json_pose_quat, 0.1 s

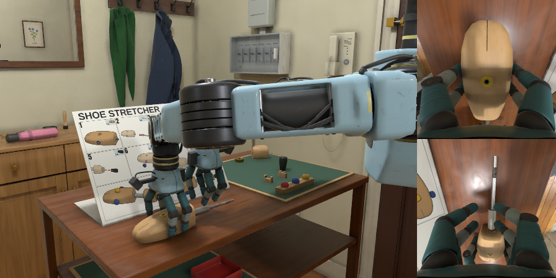R 482 -2 55, 6 -3 -100, -90 43 -7, 25, tips 19 -21 131, 19 20 131, -19 22 131, -19 -23 131. L 525 111 21, 0 1 -100, 89 -45 0, 72, tips 19 45 131, 19 -44 131, -19 -42 131, -19 43 131. Base. Camera 114 791 387, 40 -89 -21, -91 -41 0
{"right": {"position": [0.482, -0.002, 0.055], "rotation": [0.018, -0.534, 0.845, -0.030], "gripper": 0.025, "thumb": [0.019, -0.021, 0.131], "index": [0.019, 0.020, 0.131], "middle": [-0.019, 0.022, 0.131], "ring": [-0.019, -0.023, 0.131]}, "left": {"position": [0.525, 0.111, 0.021], "rotation": [0.003, -0.851, -0.526, -0.001], "gripper": 0.072, "thumb": [0.019, 0.045, 0.131], "index": [0.019, -0.044, 0.131], "middle": [-0.019, -0.042, 0.131], "ring": [-0.019, 0.043, 0.131]}, "base": [0.000, 0.000, 0.000]}

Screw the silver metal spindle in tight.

{"right": {"position": [0.487, 0.002, 0.064], "rotation": [0.134, -0.517, 0.818, -0.213], "gripper": 0.029, "thumb": [0.019, -0.023, 0.130], "index": [0.019, 0.022, 0.130], "middle": [-0.019, 0.023, 0.131]}, "left": {"position": [0.525, 0.111, 0.022], "rotation": [0.002, -0.851, -0.526, -0.001], "gripper": 0.057, "thumb": [0.019, 0.030, 0.130], "index": [0.021, -0.018, 0.128], "middle": [-0.017, -0.016, 0.127], "ring": [-0.017, 0.017, 0.128]}}
